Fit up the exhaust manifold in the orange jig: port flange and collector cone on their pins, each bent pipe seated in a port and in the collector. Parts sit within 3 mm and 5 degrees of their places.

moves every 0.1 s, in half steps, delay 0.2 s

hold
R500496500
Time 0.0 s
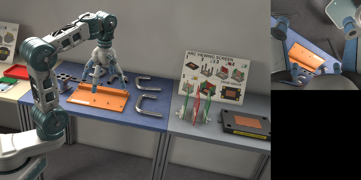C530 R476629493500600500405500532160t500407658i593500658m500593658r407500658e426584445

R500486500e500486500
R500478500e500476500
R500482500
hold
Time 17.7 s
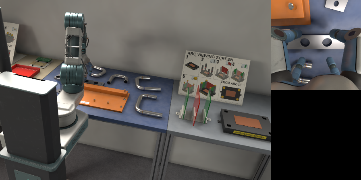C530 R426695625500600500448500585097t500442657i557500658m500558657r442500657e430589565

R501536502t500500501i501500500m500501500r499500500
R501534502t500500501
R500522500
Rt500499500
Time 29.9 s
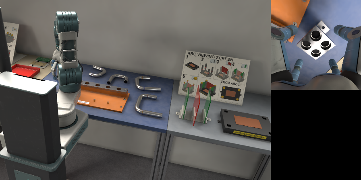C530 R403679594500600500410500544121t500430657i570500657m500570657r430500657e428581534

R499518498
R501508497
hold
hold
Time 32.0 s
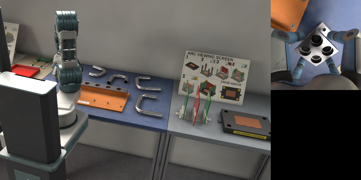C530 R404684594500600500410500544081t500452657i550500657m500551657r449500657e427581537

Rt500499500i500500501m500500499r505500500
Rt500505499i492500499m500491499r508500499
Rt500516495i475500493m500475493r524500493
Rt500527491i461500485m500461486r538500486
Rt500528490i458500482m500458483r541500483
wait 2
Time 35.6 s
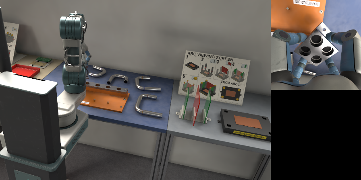C530 R432660588500600500440500580073t500456657i546500657m500548657r454500657e437582519

R586510438499552498500
R582510429499546498500
R575518423500544500500
R565524425500542500500
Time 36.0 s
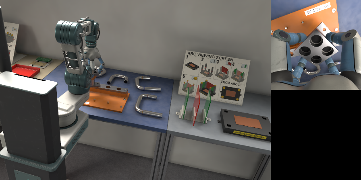C530 R451664577500600500476500597073t500456657i546500657m500548657r454500657e436585509

R543520448499532498500
R521512473499520498500
R511508491499512498500e532500484
R509506492500510500500e582494468
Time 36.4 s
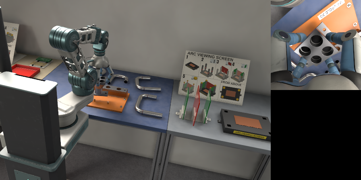C530 R463669564500600501502499600073t500456657i546500657m500548657r454500657e433589500

R511506484500510500500e597492462
R508506483500512500500e575492471
R505508487500512500500e553492481
R506508489501512502500e543490488
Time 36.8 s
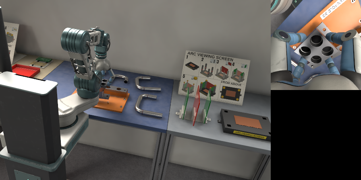C530 R465672562500600500510500599073t500456657i546500657m500548657r454500657e446588495

R508508488501512502500e537490490
R503504492500508500500
hold
R498494501
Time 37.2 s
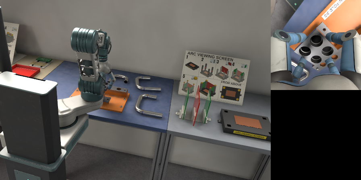C530 R467675560500600500519500598073t500456657i546500657m500548657r454500657e456585492

hold
hold
R501494502
R501496502e507498501
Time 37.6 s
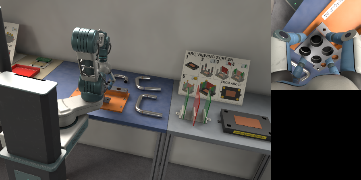C530 R466675560500600500520500598073t500456657i546500657m500548657r454500657e457585492

R502498504503500501500
R502500504e512496501
R502502504
R501504502
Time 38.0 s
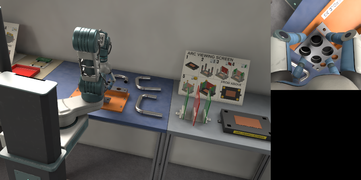C530 R467676560500600501520499598073t500456657i546500657m500548657r454500657e457585493

R501506502e511496504
R500506500
R500502500
R501500502e510496502
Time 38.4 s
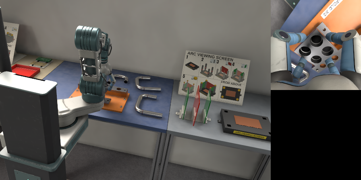C530 R467678561500600501520499598073t500456657i546500657m500548657r454500657e459584494

R501498502
hold
hold
R499496503
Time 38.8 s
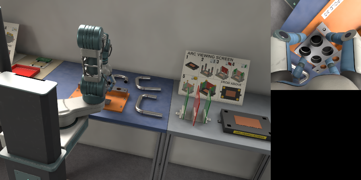C530 R467679561500600501520499598073t500456657i546500657m500548657r454500657e461583495

R499500503t500526492i459500482m501458484r541500483
R498504501m501458484e510496502
R500512500t500520494i468500488m501468489r532500488
R500510500t500507499i489500498m500489498r511500498
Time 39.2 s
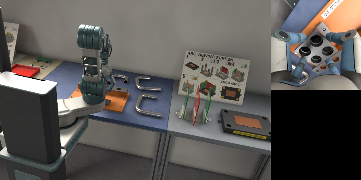C530 R467680561500600500520500598073t500456657i546500657m500548657r454500657e461583496

R499502503t500499500i501500500m500501500r499500500e508500499
Rt500497500i503500500m500503500r497500500
Rt500496500i505500500m500505500r496500500
Rt500485500i516500500m500515500r485500500
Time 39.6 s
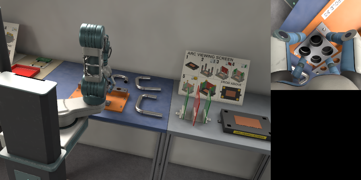C530 R467681561500600501520499598077t500453657i548500658m500549657r452500658e463582497

R500498500t500483500i514500500m500512500r485500500e510498498
R501486497t500487500i510500500m500508500r490500500
R503470497t500497500i503500500r497500500e510498483
R500454500t500502500
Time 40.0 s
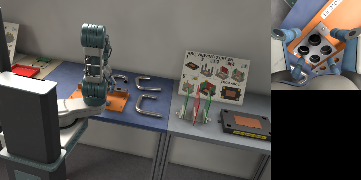C530 R467681561500600501520499598105t500437657i561500658m500561658r439500658e464582497

R500448500
R500458500
R497472499
hold
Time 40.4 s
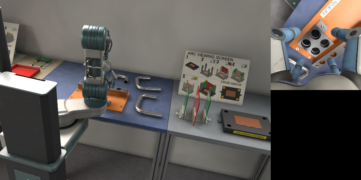C530 R467671561500600502520498598105t500437657i562500658m500562658r438500658e465582493

R500496500
hold
hold
hold
R506502515499496498500t500513501i489500500m500488500r512500500
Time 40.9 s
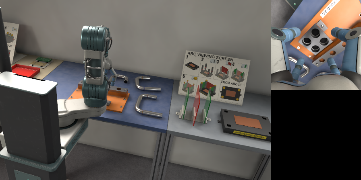C530 R467669561500600501520499598105t500437657i562500658m500562658r438500658e465582491

R516502530499490498500i488500500
R532504554499480498500t500512500i488500500m500488500r512500500
R545504572497474497500t500512500i488500500m500488500r512500500
R555506590496468495500t500506500i488500500m500489500r512500500
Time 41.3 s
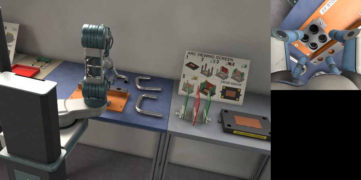C530 R469669565500600501515499599085t500449658i553500658m500552658r447500658e465582495

R559512601496464495500t500506500i494500500m500495500r506500500
R568520601494462496500t500501500
R574526599495462498500t500507498i493500498m500493498r507500498
R576530598495462498500t500501499i498500499m500499499r502500499
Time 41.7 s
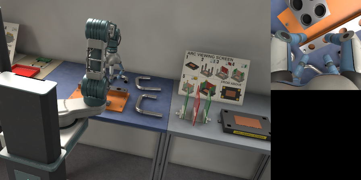C530 R481671584502600497490503599066t500457658i542500658m500542658r458500658e466581516

R578534597496462500500t500505499i492500498m500493498r508500498e538552610
R578538593496460500500t500499501i501500501m500501501r499500501
R582542582495460502500
R579548576495460504500i503500501r497500501
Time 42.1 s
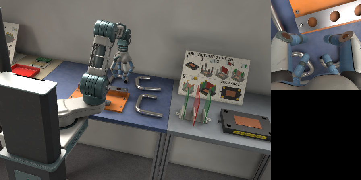C530 R496677605503600493463508593058t500461657i537500656m500538656r463500656e472589541

R579556570495460504500
R570554561497464503500
R558548549499468503500
R541534534499476503500
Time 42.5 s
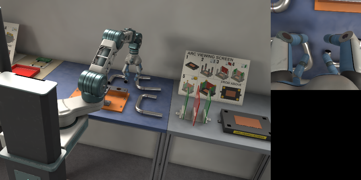C530 R513688620501599488438510578061t500460658i540500658m500540658r460500658e480606563

R526522524501486502500
R510510513500494500500
hold
R499500503
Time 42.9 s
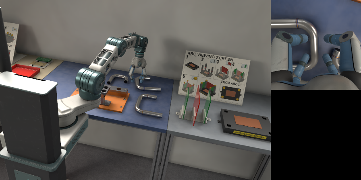C530 R521694627500599488427508568061t500460658i540500658m500540658r460500658e484620574

hold
hold
R502506504502498499500
R503514507
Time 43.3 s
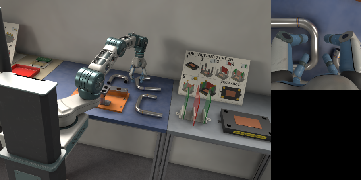C530 R521695627500599487427509567061t500460658i540500658m500540658r460500658e483621576

R505524507
R502530505
R501530502
R500522500
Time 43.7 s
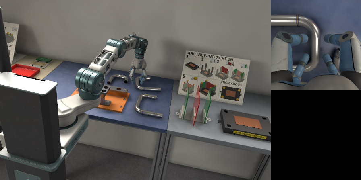C530 R521698629501599488426509567061t500460658i540500658m500540658r460500658e484623576

R500512500
R501504502
hold
R500500500t500505500i495500500m500495500r505500500
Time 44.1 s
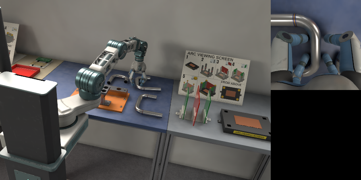C530 R521702629501599488426509567061t500460658i540500658m500540658r460500658e485624576

hold
Rt500505500i495500500m500494500r505500500
Rt500505500i495500500m500495500r505500500
Rt500505500i495500500m500495500r505500500
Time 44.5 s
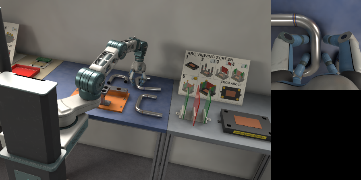C530 R521702629501599488426508567053t500464658i536500658m500536658r464500658e485624576

Rt500505500i495500500m500495500r505500500
Rt500501500i495500500m500495500r505500500
Rt500502499i498500499m500498499r502500499
Rt500511495i484500493m500483493r516500493
Rt500521490i470500484m500470484r530500484
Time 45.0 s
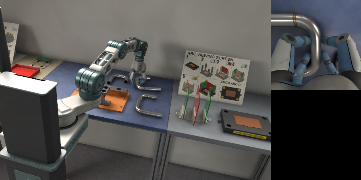C530 R521702629501599488426508567044t500469658i531500658m500531658r469500658e485624576

Rt500527486i462500477m500461476r539500477
Rt500525487i464500478m500462477r537500478
Rt500524488i464500479m500463478
hold
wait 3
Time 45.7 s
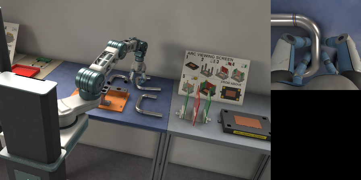C530 R521703629501599488426509567037t500472656i528500656m500528657r472500656e485625576

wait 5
R500496500
R500488500
R499476498
R498462496
R499452494
R499446494
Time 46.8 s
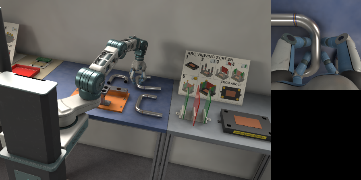C530 R521700629500599488426508567037t500472656i528500656m500528657r472500656e485624576

R499450494
R498462495
R495476493499500498500
hold
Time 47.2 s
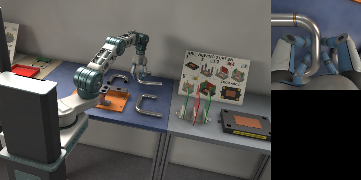C530 R522689628500599489426508567037t500472656i528500656m500528657r472500656e482620576

R498496496
hold
hold
hold
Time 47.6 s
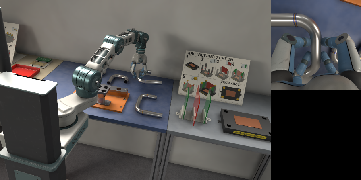C530 R521687627500599489426508567037t500472656i528500656m500528657r472500656e480618577

R498492495499506494500
R495482489500516489500e493474484
R489470481503530481500
R491460469504544474500t500523489
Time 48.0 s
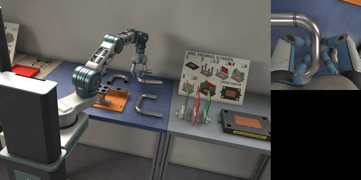C530 R521687626502599488428510569037t500472656i528500656m500528657r472500656e479617577

R488450464506554469500
R481446467510560467500
R482448460513562466500
R487448455515562465500
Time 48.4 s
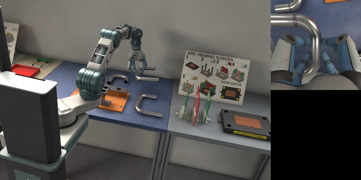C530 R519678621517598489458517589037t500473656i528500656m500528657r472500656e476607570

R484448459518560466500
R480448465520558465500
R484448463524558465500
R485448465527556466500
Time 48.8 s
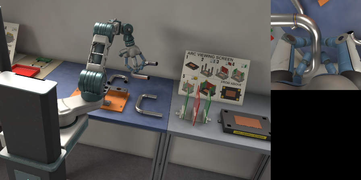C530 R517667612536593490505508600037t500473656i528500656m500528657r472500656e468597560

R487448464531554467500
R485450465533554466500
R486450463536552467500e468478472
R486450463538550466500e463472470
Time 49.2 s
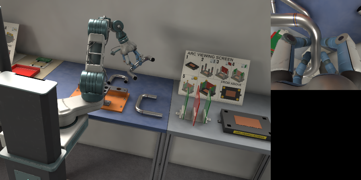C530 R515656605554584492543481588036t500473656i528500656m500528657r472500656e462591552

R486450463540548467500e463472470
R486448463543544468500e464476472
R486450463545542467500e463480470
R484450463547540468500e463484475
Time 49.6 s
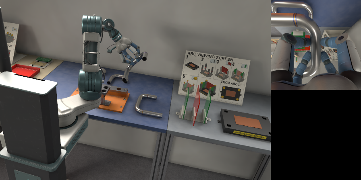C530 R513645597570571493561445557036t500473656i528500656m500528656r472500656e455585545

R486452469544534472500e463488479
R490458476538528477500t500522490m500463477r536500478e458492484
R492472482526520484500
R493484488515510489500e475496493
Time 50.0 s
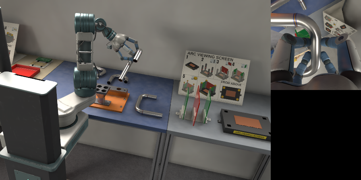C530 R511635589582557495557420517036t500473656i528500656m500528656r472500656e448582538

R499494494507504495500
R499498498
hold
hold
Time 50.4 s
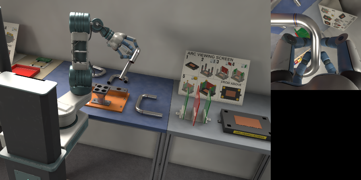C530 R510632587585552495553415504036t500473656i528500656m500528656r472500656e443581535

R497498499
B500500498
B499500493
R500498500 B497500486
B495500478
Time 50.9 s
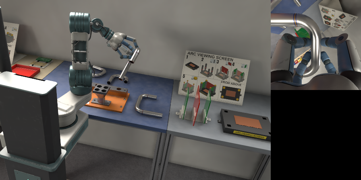C530 R510632587585552495553415504036t500473656i528500656m500528656r472500656e443581536

R501498497 B494500471
B493500464
B491500458
R501498497 B489500452
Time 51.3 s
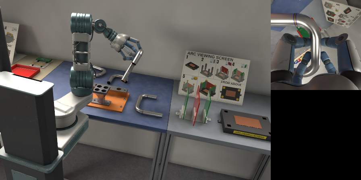C530 R516632580585552490553415501036t500473656i528500656m500528656r472500656e446581532

B488501446
B487501440
B486501436
B485501432
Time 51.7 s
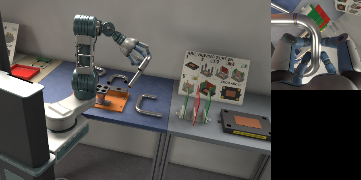C530 R528632561582552478552415493036t500473656i528500656m500528656r472500656e452581524

B484501427
B484501424
R499498498 B483501421
B482502418
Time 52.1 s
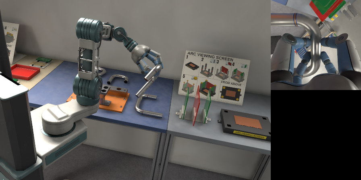C530 R541632532576552461550415483036t500473656i528500656m500528656r472500656e458581511

R499498498500502500500 B482502416
Rt500521490m499463477r537500477 B482502416
B482502417
B482502417
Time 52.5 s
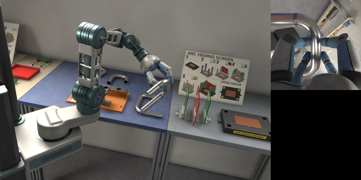C530 R547632493564553444544415471036t500473656i528500656m500528656r472500656e463581494

B482502419
B482502421
B483502423
B484502426
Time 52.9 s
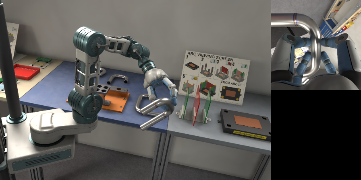C530 R544632454547553429535415460036t500473656i528500656m500528656r472500656e463581476

B485502430
R499498503 B485502435
B486501439
B487501444
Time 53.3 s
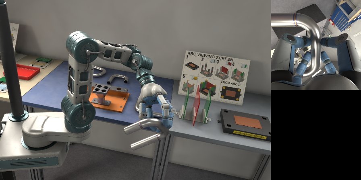C530 R533632419529553420525415453036t500473656i528500656m500528656r472500656e458581460

B489501448
B490501454
R501498502 B491501460
B493501466
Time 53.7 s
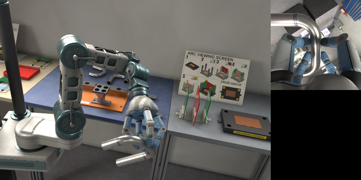C530 R518632395515553416516415450036t500473656i528500656m500528656r472500656e453581448

B494501473
R501500502 B496501480
B497501487
R502498504501498502500 B499501493
